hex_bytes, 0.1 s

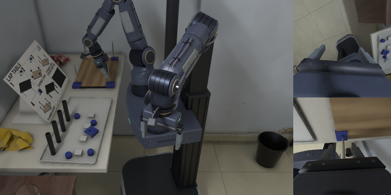R -228 825 1375, 34 94 0, -1 1 100, 61. L 47 650 656, 0 100 0, -89 0 45, 110. Base. Camera 918, 0 59 81, 100 0 0

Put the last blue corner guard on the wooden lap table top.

78D7AD6B77EE8087CA722800800800800800800000800800800
